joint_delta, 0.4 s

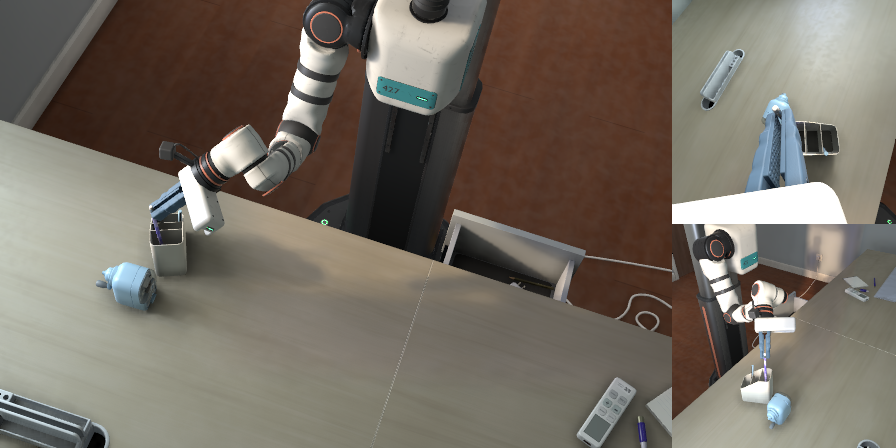R joints 18 5 113 -34 -96 -142, 465 -359 220, 45 -62 -64, -80 -59 1, 6. Torso joints 745. Camera 1308 163 1689, -53 -12 -84, -32 94 7

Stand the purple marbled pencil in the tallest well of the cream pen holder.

R423498451497604576498
